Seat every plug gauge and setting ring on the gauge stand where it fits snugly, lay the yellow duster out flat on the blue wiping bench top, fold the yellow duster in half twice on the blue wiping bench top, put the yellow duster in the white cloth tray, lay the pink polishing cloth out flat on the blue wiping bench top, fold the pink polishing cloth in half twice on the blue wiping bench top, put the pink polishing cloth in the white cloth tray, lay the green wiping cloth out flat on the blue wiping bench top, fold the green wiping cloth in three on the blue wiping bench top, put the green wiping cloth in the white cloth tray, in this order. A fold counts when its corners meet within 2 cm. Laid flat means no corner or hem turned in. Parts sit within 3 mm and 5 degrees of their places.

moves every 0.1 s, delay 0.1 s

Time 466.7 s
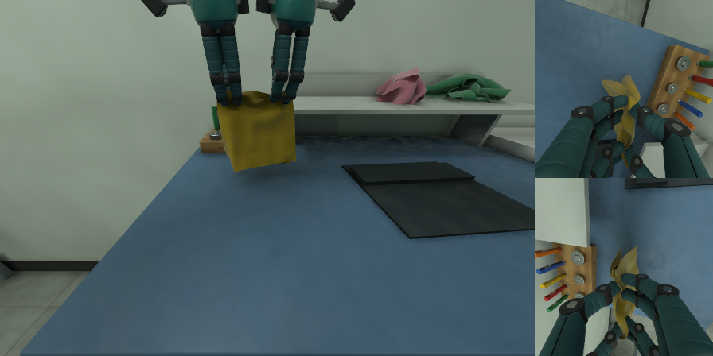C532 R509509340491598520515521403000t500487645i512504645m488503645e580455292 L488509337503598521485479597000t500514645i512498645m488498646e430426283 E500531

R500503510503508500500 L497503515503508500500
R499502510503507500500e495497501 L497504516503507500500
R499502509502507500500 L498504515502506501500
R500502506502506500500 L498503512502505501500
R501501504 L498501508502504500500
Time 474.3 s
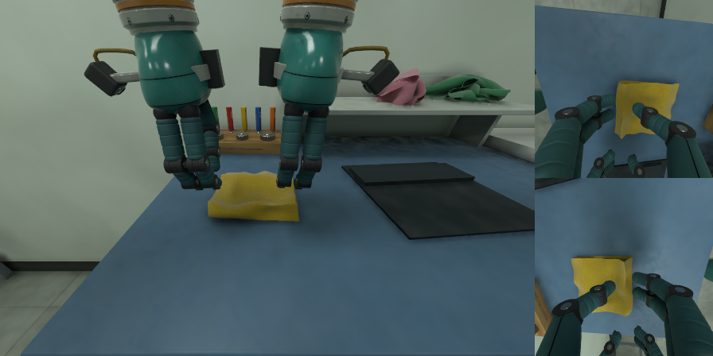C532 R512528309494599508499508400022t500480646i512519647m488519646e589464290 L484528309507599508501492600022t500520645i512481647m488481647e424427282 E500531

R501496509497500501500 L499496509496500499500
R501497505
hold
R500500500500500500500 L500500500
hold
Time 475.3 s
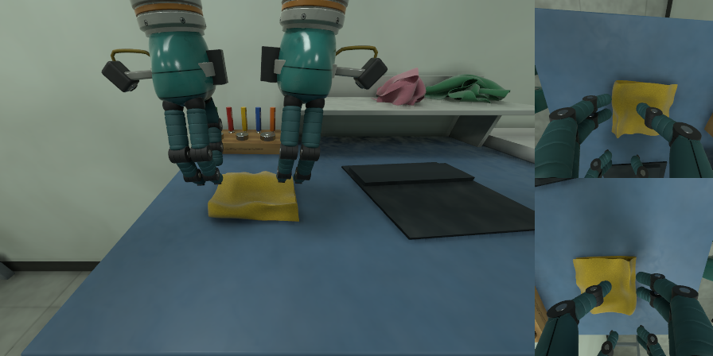C532 R512529312494600504499504400036t500473646i512526647m488526646e588465290 L485529312507600503501496600036t500527645i512474647m488474647e424429283 E500531

R497513495 L504512496
R497511495 L504512496
R498511495 L503512496501500500500
R498512496501500499500 L503513497
R498513497 L502513499
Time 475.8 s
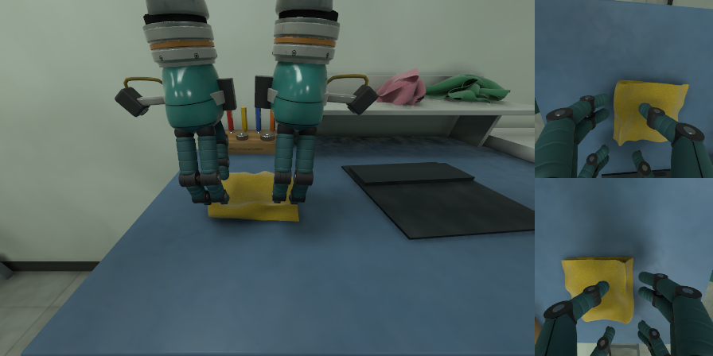C532 R510536309495600505499505400040t500471646i512528647m488528646e586468291 L487536310506600505500495600040t500529645i512472647m488472647e428432285 E500531

R499514498 L501513500500500501500
R500513500 L500513500
R500513501 L499514500
R501513501 L499513500
R501513501 L499512500
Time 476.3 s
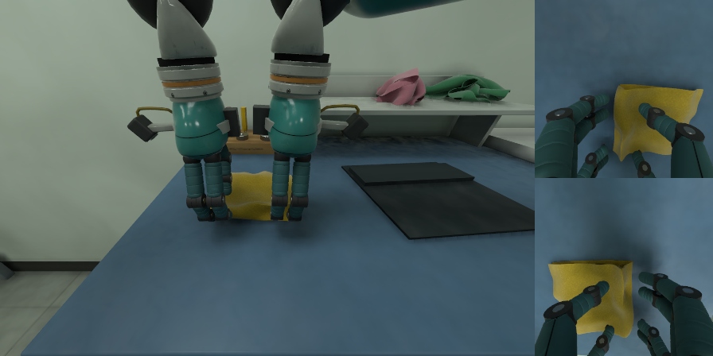C532 R510542309495600505499505400040t500471646i512528647m488528646e585472291 L487543310505600505501495600040t500529645i512472647m488472647e430435287 E500531

R501511500 L499511500
R500509499 L500509500
hold
R500502500 L500503500
hold
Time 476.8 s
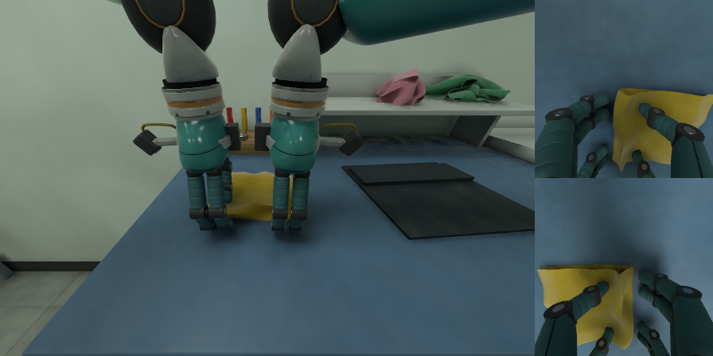C532 R510547309495600506499506400040t500471646i512528646m488528646e585475290 L486547310505600505501495600040t500529645i512472646m488472647e431438289 E500531

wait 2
Rt500505500i500496500m500495500 Lt500495500i500504501m500505500
R499501500
R499501501499500500500t500505500 L501503501500500499500t500495500m500505500
Rt500505500i500496500m500495500 L501503501t500495500i500504500m500505500
R500501501499500500500t500505500i500496500m500495500 L501503501499500500500t500495500i500504500m500505500
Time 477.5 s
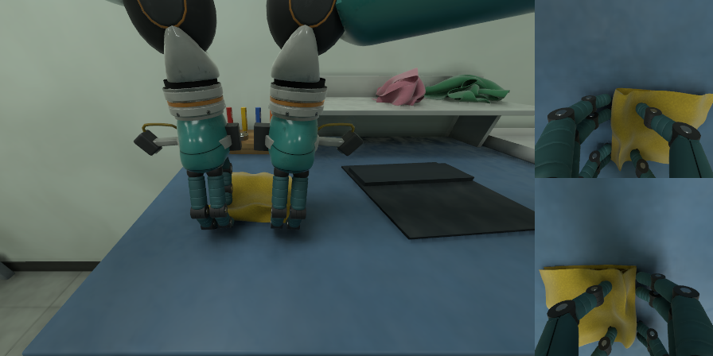C532 R510547309495600505499505400031t500475645i512524646m488523646e585475291 L487547310505600504500496600032t500525645i512475646m488477647e431439289 E500531

Rt500505500i500496500 L501503501t500495500m500505500
R501502500t500505500i500496500m500495500 Lt500495500i500504501m500505500
Rt500505500i500496500m500495500 Lt500496500i500504501m500505500
R500502500499500500500t500505500i500496500m500495500 Lt500496500i500504500m500505500
R500502500t500505500i500496500m500495500 L500503500t500495500i500505500m500505500
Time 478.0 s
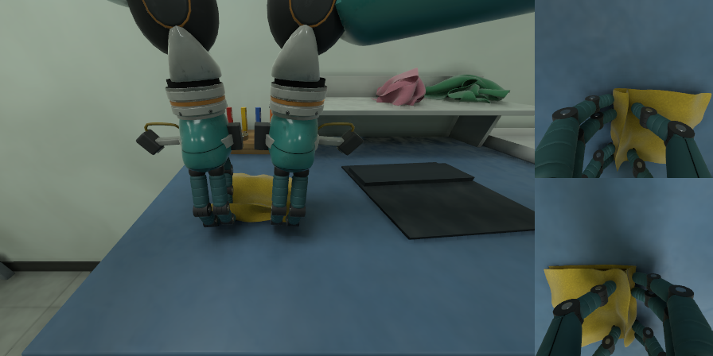C532 R510547309495600505499505400020t500481646i512519646m488517647e585475291 L487547310505600504500496600020t500518645i512479647m488484647e431439289 E500531

Rt500505500i500496500m500495500 Li500505500m500506500
Rt500501500i500495500m500494500 Lt500495500i500505500m500506499
Ri500495500m500494500 Lt500501500i500505500m500507499
Rt500500499i500495500m500493499 Lt500501500i500505500m500507499
Ri500494500m500492499 Li500505500
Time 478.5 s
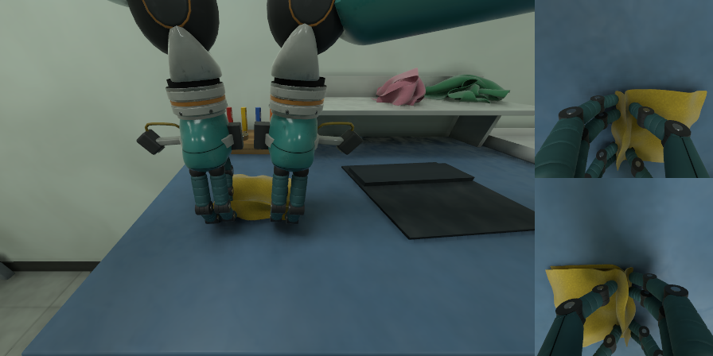C532 R510546310495600504499504400013t500482646i512514647m488511648e585475291 L487547310505600504500496600011t500516645i512486647m488490647e431439289 E500531

Ri500494500m500492499 Li500505500m500506499
Ri500494500m500493499 Li500505500m500506499
Rt500500501i500494500m500492499 Li500505500m500506499
Ri500494499 Li500505500m500506500
Ri500493499 Li500506500m500506500
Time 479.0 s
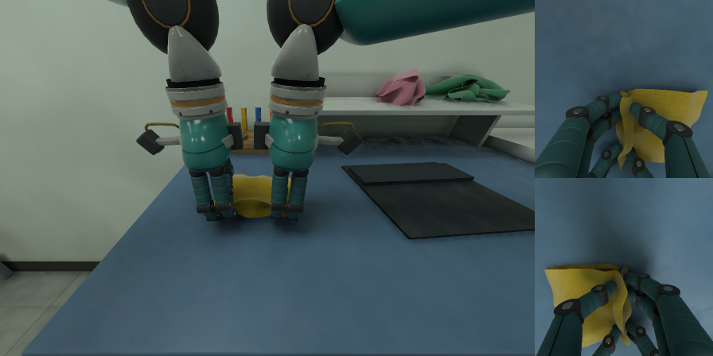C532 R510546309495600504499504400007t500481646i512507647m488505648e585475291 L487547310505600504501496600006t500517645i512492647m488495647e431439289 E500531

Rt500502499i500498499 Li500506499
Rt500506498i500496498m500494497 Li500506499
Rt500510497i500494497m500492496 Lt500497499i500503499m500504498
Rt500510497m500491496 Lt500493498i500505498m500506497
Lt500490497i500507497m500508496
hold
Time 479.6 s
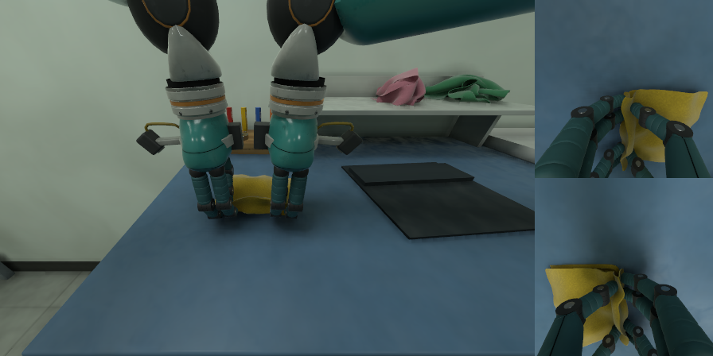C532 R510546309495600504499504400002t500484645i512504646m488501647e585475291 L487547310505600504501496600002t500516645i512496647m488498647e431439289 E500531

hold
R501500500t500510496i500493497m500492496 L499501500t500490496i500508496m500509496
R501498500t500514494i500489495m500488494 L499500500t500486494i500511494m500513494
Rt500515494 L499500500t500485494i500511494
Le502497500
Re500497501 Li500511495
Rm500488494
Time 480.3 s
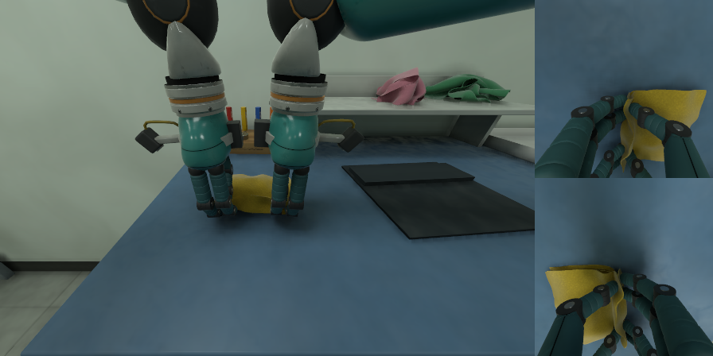C532 R510546309495600504499504400000t500485645i512502646m488501647e585474291 L487546310505600504501496600000t500515645i512497646m488498647e431438289 E500531

hold
Lm500513493
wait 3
R500502499
hold
hold
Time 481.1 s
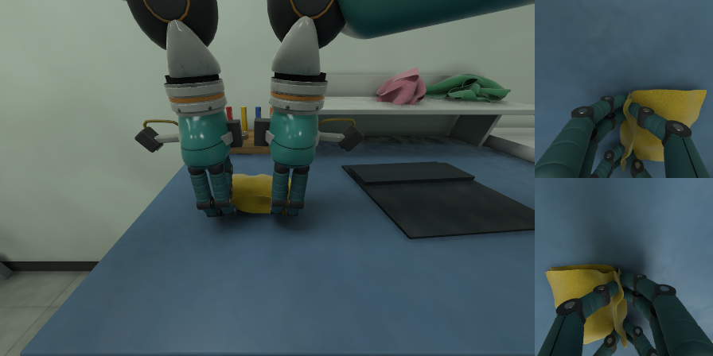C532 R510546309495600504499504400000t500485645i512502646m488501647e585474291 L487546310505600504501496600000t500515645i512497647m488499647e432438289 E500531

hold
R500499501 L499499501
R500496502501500500500 L499496502501500500500
R500492504502500500500 L500492504502500500500
R500487506502500500500 L500488505502500500500
R500484508502500501500 L501484506502500499500
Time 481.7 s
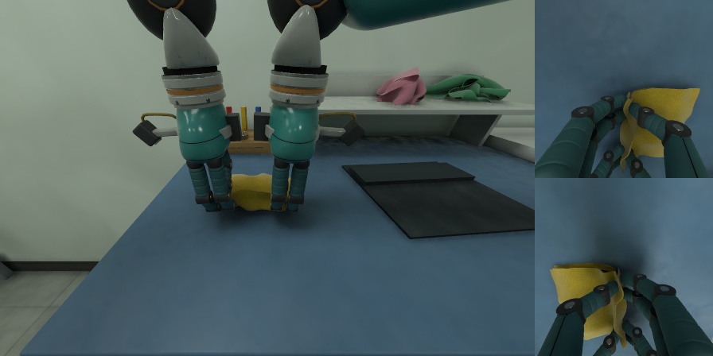C532 R510542311495600506499506400000t500485645i512502646m488501647e585471291 L487543311505600506501494600000t500515645i512497646m488499647e431435288 E500531

R501483509503500501500 L501483507503500499500
R501483509503500500500 L502483509503500500500
R500484510502500500500 L502484510502500500500
R500485511502500500500 L502484511502500500500
R500485512 L501484511
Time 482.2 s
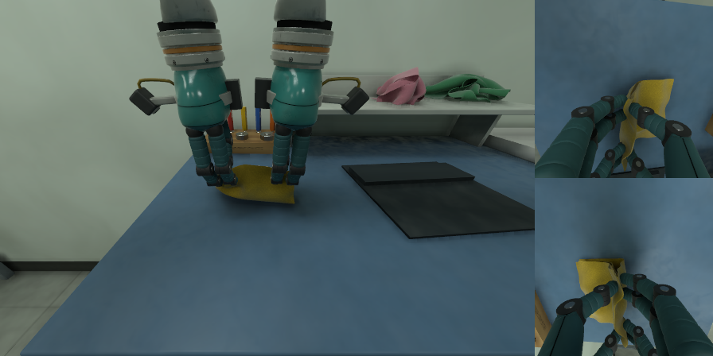C532 R510534316494599510499510401000t500485645i512502646m488501647e585467291 L488534315506599510501490600000t500515645i512497646m488499647e430432286 E500531

R500485512501500500500 L500484511501500500500
R499485512502500500500 L500484512502500500500
R499485511 L499484511502500500500
R500485510501500500500 L499484512
R500484510502500500500 L499484512501500500500
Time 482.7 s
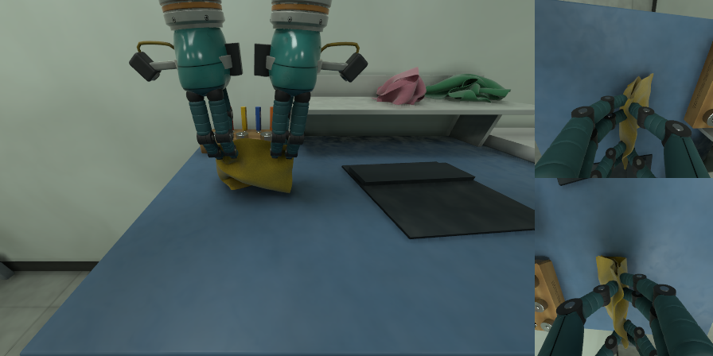C532 R510526322494599513499513401000t500485645i512502646m488501647e584463291 L487525322506599513501487599000t500515645i512497646m488499647e428429284 E500531

R500483512 L499484511502500500500
R500482511502500500500 L500483510
R500482509 L501483509502500500500
R499482508501500500500 L501482509
R499482507502500500500 L501482507501500500500
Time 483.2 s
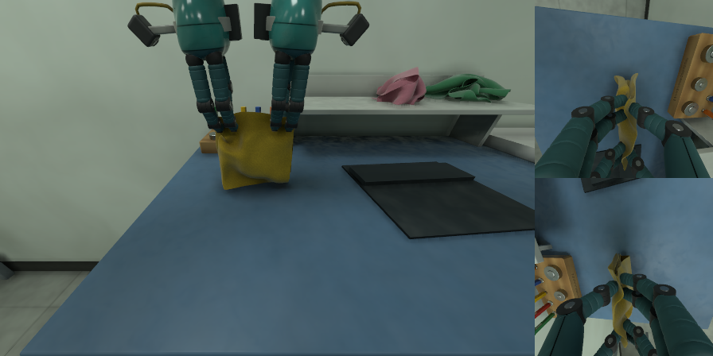C532 R510515328494599516499516401000t500485645i512502646m488501647e583457291 L488515328506599516501484599000t500515645i512497646m488499647e427425282 E500531

R499482506 L500482506501500500500
R500481505501500500500 L499481505502500500500
R500482504501500500500 L500481505e500490494
R500480504502500500500 L500481505501500500500
R500481504 L501481503501500500500
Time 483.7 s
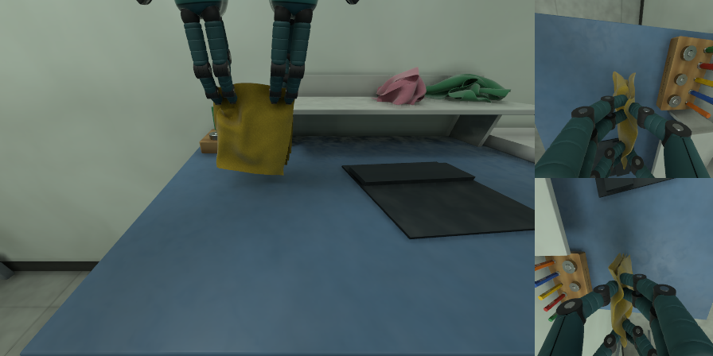C532 R510505330494598519499519402000t500485645i512502646m488501647e582452291 L488505331506598518501482598000t500515645i512497646m488499647e427421280 E500531

R500482504501500500500 L500481502502500500500
R500483503501500500500 L500482503
R500485501501500500500 L500485503501500500500
R500489501501500500500 L501489502
R501493501 L500493501
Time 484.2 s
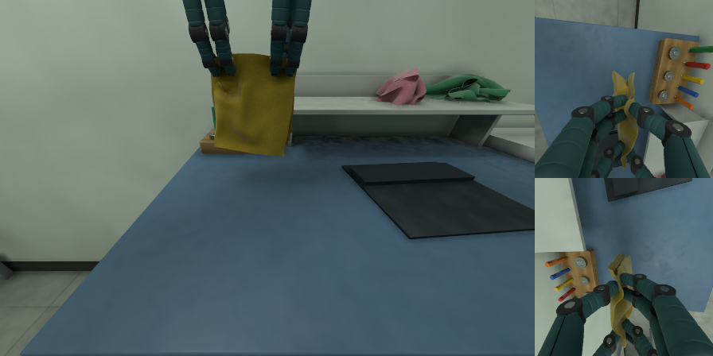C532 R510497332494598520499520402000t500485645i512502646m488501647e582449290 L488497332506598520501479598000t500515645i512497646m488499647e426419278 E500531

R501497501
L500499501
hold
L500500500
hold
hold
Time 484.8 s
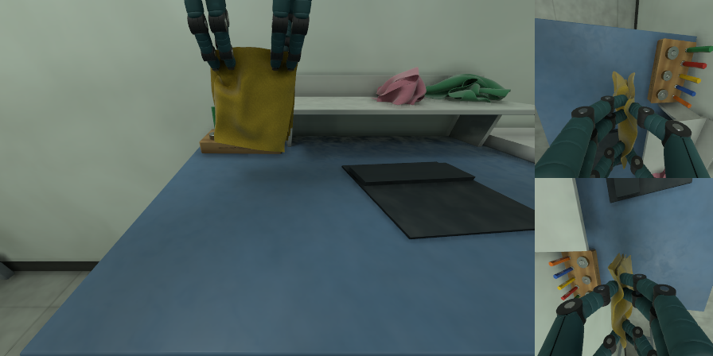C532 R510496332494598521499521402000t500485645i512502646m488501647e582448290 L488495332506598520501479598000t500515645i512497646m488499647e426418278 E500531

hold
hold
hold
hold
hold
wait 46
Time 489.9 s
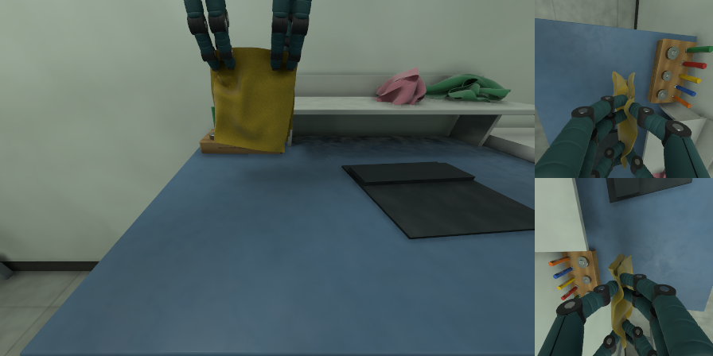C532 R510496332494598521499521402000t500485645i512502646m488501647e581448290 L488496332506598520501479598000t500515645i512497646m488499647e426418278 E500531

hold
hold
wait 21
B500498500
B500496500
B500495500
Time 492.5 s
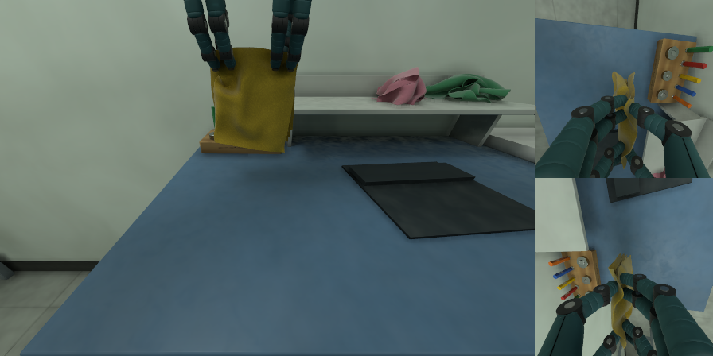C532 R510496332494598521499521402000t500485645i512502646m488501647e582448290 L488496332506598520501479598000t500515645i512497646m488499647e426418277 E500531

B501493500
B501491500
B501489500
B500488500
B500486501
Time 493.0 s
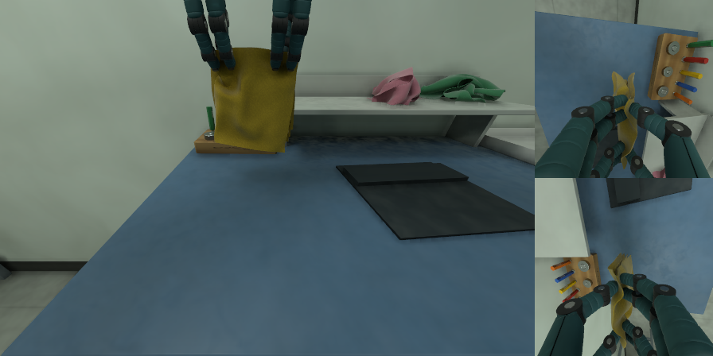C531 R506498325494598521501521402000t500485645i512502646m488501647e578450284 L484498324506598521499479598000t500515645i512497646m488499647e423420269 E500531

B501484501
B501483500
B501481500
B501479500
B501478501
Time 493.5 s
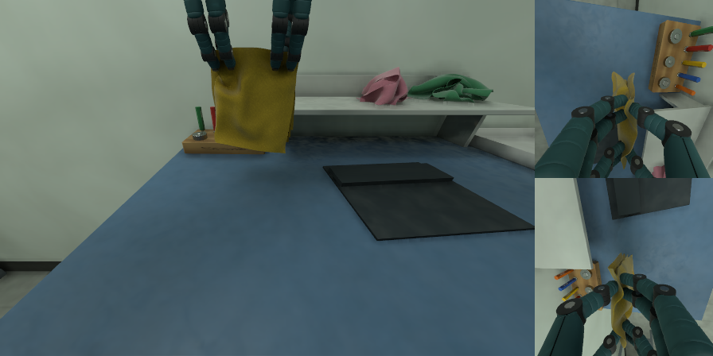C532 R508503329494598521499521402000t500485645i512502646m488501647e580454287 L486502329506598520501480598000t500515645i512497646m488499647e424425275 E500531

B501476501
B502474500
B502473500
B502472500
B501471501
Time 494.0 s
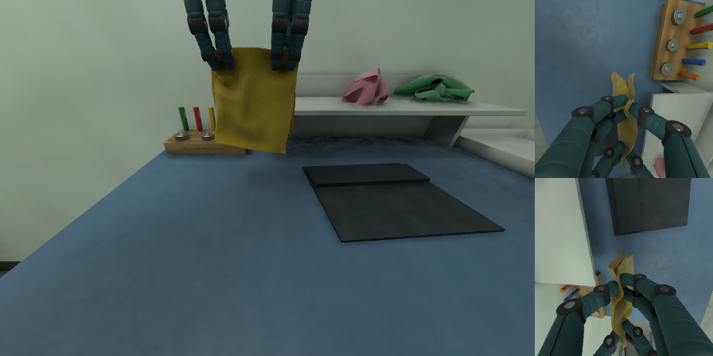C532 R510500331494598521500521402000t500485645i512502646m488501647e583451289 L488499331506598520500479598000t500515645i512497646m488499647e428422276 E500531

B501469501
B502468501
B502467500
B502465500
R500500500 B502464501
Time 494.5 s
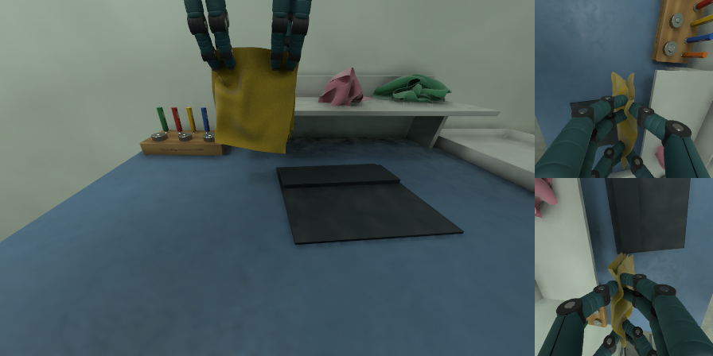C531 R508498327494598521498521402000t500485645i512502646m488501647e579450285 L486498328506598520501479598000t500515645i512497646m488499647e424420274 E500531

B502464501
B502463501
B502462501
B502461501
B502461500
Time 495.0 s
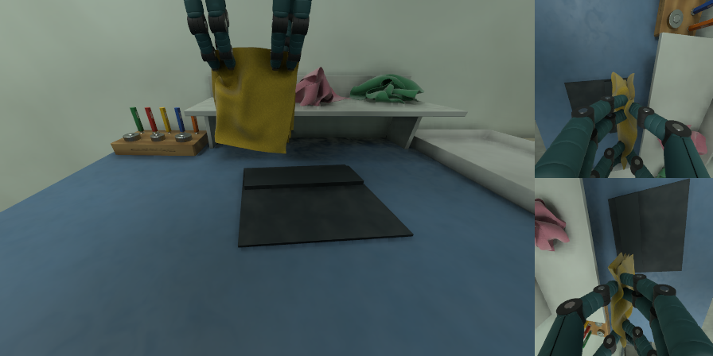C531 R508497327494598521500521402000t500485645i512502646m488501647e580449285 L486497327506598521500479598000t500515645i512497646m488499647e424420272 E500531

B502461500
B502460501
B502459501
B502459501
B502459501
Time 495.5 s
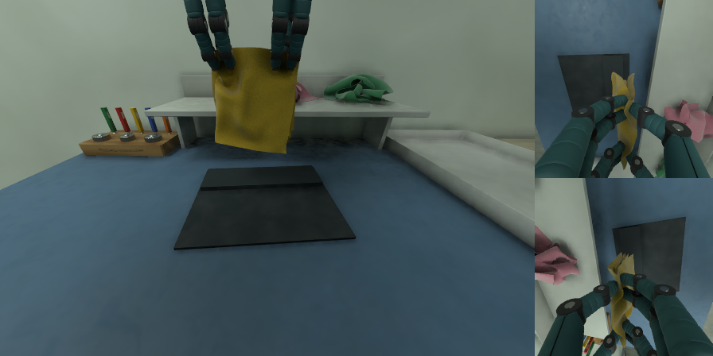C532 R507497328494598521499521402000t500485645i512502646m488501647e578449286 L484497329506598520501479598000t500515645i512497646m488499647e423420274 E500531

B502459501
B502459500
B502458500
B503458501
B503459501
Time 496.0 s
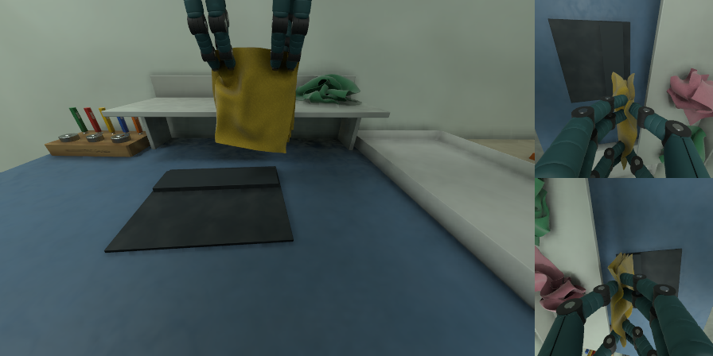C531 R509494329494598521499521402000t500485645i512502646m488501647e583446288 L487494330506598520500479598000t500515645i512497646m488499647e428416275 E500531

B502459501
B502460501
B502461501
B502461500
B502461500
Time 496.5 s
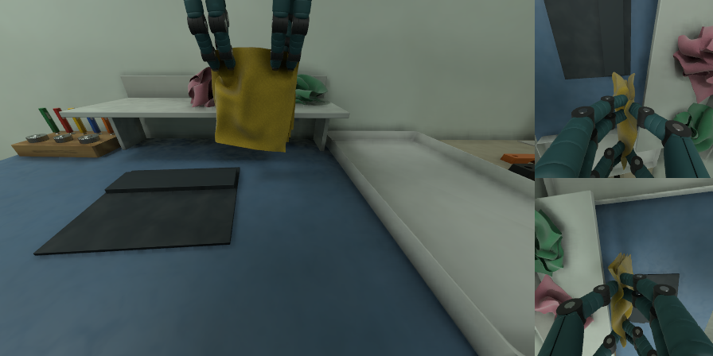C532 R511496328494598521500521402000t500485645i512502646m488501647e583448286 L489496328506598521500479598000t500515645i512497646m488499647e428418273 E500531

B502462501
B502463501
B502464501
B502464501
B502465501
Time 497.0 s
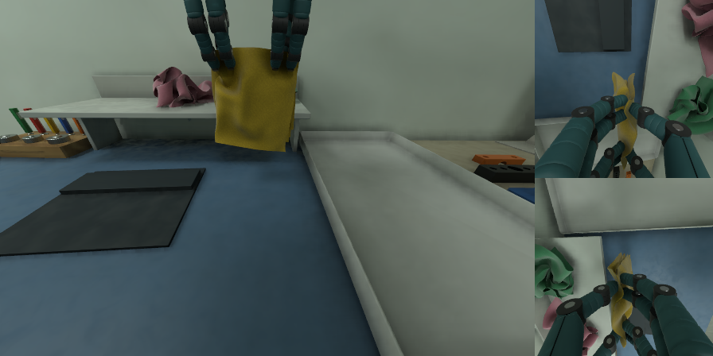C532 R510497326494598521499521402000t500485645i512502646m488501647e584448284 L488496327506598520501479598000t500515645i512497646m488499647e428419272 E500531

B502467500
B501468500
B501469500
B502470501
B502472501
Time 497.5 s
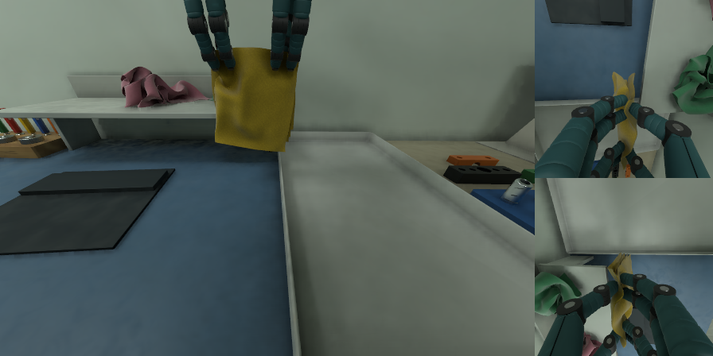C532 R510498327494598521499521402000t500485645i512502646m488501647e583449285 L488497327506598521500479598000t500515645i512497646m488499647e428420272 E500531

B501473501
B501474500
B501476500
B501478500
B501479501
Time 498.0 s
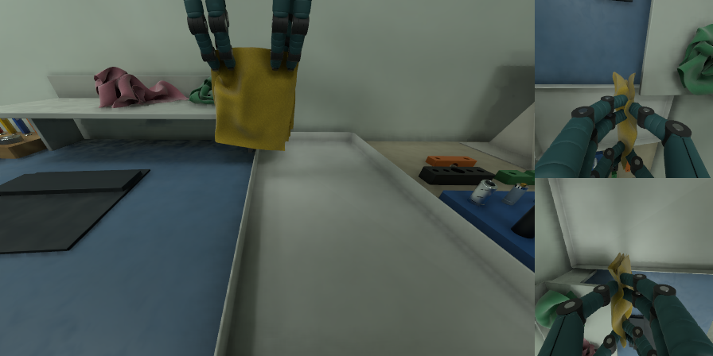C531 R508495328494598521501521402000t500485645i512502646m488501647e581447288 L485495328506598521499479598000t500515645i512497646m488499647e426417272 E500531

B502480501
B501482500
B501484500
B501486500
B501488500
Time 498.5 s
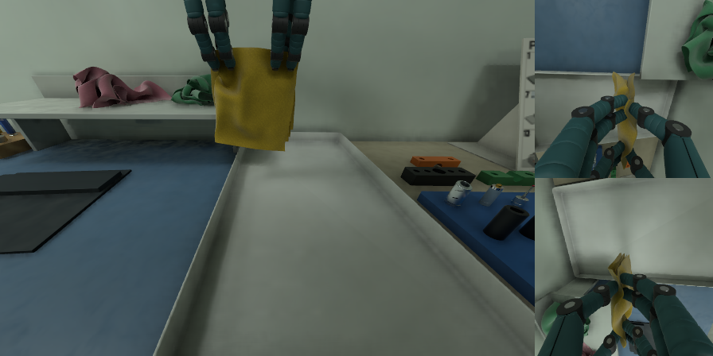C531 R507496327494598521499521402000t500485645i512502646m488501647e578447286 L484495328506598520500480598000t500515645i512497646m488499647e423418273 E500531

B500489500
B500491500
B500493500
B501495500
B501496501
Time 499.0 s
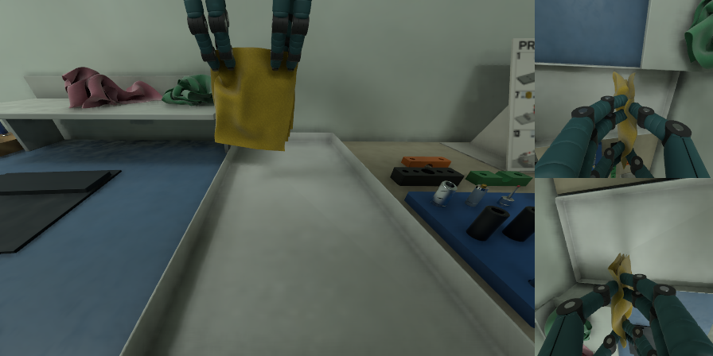C531 R507495327494598521499521402000t500485645i512502646m488501647e578447285 L484495327506598520501479598000t500515645i512497646m488499647e422417272 E500531

hold
hold
hold
hold
hold
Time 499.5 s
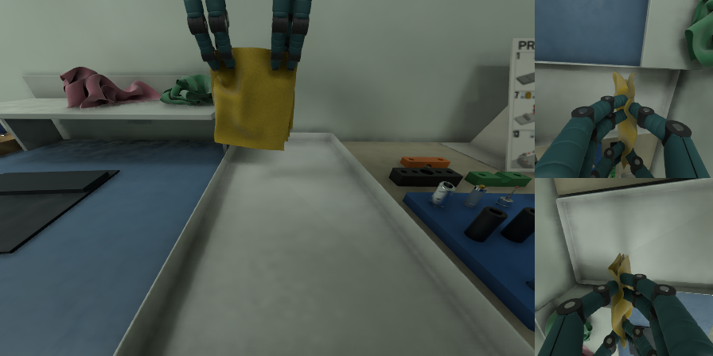C531 R506495327494598521499521402000t500485645i512502646m488501647e578447285 L484495327506598520501479598000t500515645i512497646m488499647e422417272 E500531

hold
hold
hold
hold
hold
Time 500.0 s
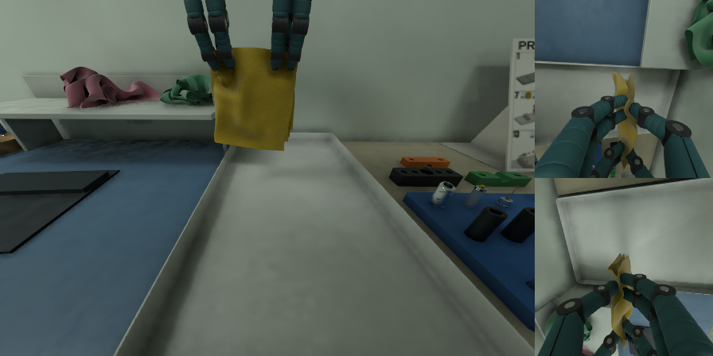C531 R506495327494598521499521402000t500485645i512502646m488501647e578447285 L484495327506598520501479598000t500515645i512497646m488499647e422417272 E500531

hold
hold
hold
hold
hold
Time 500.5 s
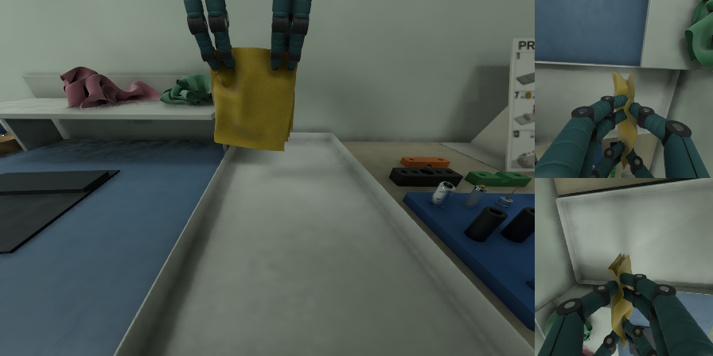C531 R506495327494598521499521402000t500485645i512502646m488501647e578447285 L484495327506598520501479598000t500515645i512497646m488499647e422417272 E500531

hold
hold
hold
hold
hold
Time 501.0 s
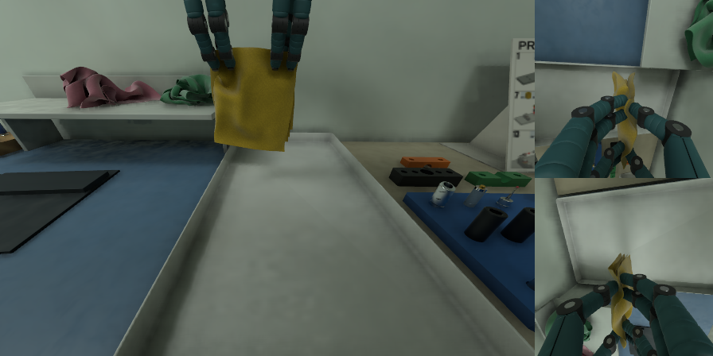C531 R506495327494598521499521402000t500485645i512502646m488501647e578447285 L484495327506598520501479598000t500515645i512497646m488499647e422417272 E500531

hold
hold
hold
hold
hold
